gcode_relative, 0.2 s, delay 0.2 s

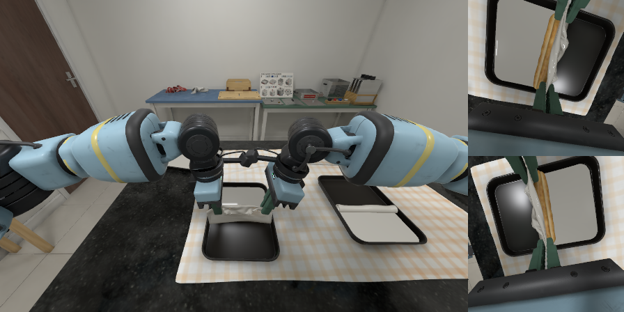R 467 -82 56, -1 26 -97, 100 1 0, 6. L 466 42 55, 0 -10 -99, -100 -1 0, 4. Base. Head 0 35. Camera 212 0 398, 82 0 -57, 0 -100 0

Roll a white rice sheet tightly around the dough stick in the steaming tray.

T1 G91 G1 X3.2 Y-0.7 Z-0.8 A0.0 B0.0 C0.0 S6.6
T2 G91 G1 X4.7 Y-0.4 Z-0.1 A0.0 B0.0 C0.0 S6.0
